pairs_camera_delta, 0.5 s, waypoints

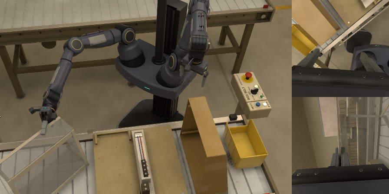R -483 171 1591, 1 75 -66, -1 66 75, 4. L 224 -88 1626, -2 65 76, -81 -45 37, 110. Camera 1628, 2 -65 -76

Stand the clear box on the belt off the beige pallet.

R: position x=-1 y=+0 z=+0 rotation rx=+0.1 ry=+0.0 rz=+0.0 grip=+36 | L: position x=+0 y=+0 z=+0
